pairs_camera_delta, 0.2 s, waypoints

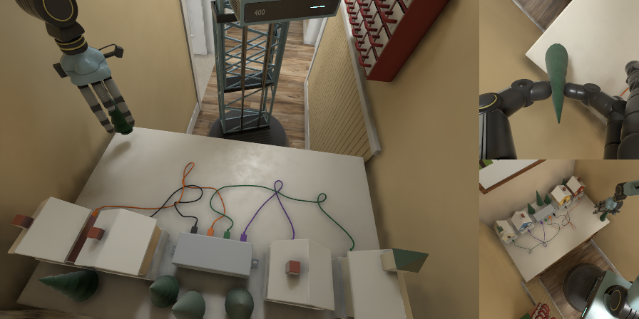R -403 -173 689, -2 55 83, 56 70 -45, 13, tips 0 -21 157, 30 99 175, 0 15 160, -30 95 177. Base. Camera 676, 2 -54 -84

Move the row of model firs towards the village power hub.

position x=+30 y=+17 z=-10 rotation rx=+0.1 ry=-2.2 rz=-3.4 grip=-12 thumb thumb_x=+0 thumb_y=+5 thumb_z=-2 index index_x=+0 index_y=+0 index_z=+0 middle middle_x=+0 middle_y=-8 middle_z=-4 ring ring_x=+0 ring_y=+0 ring_z=+0 | base forward=+0 left=+0 turn_left=+0.0
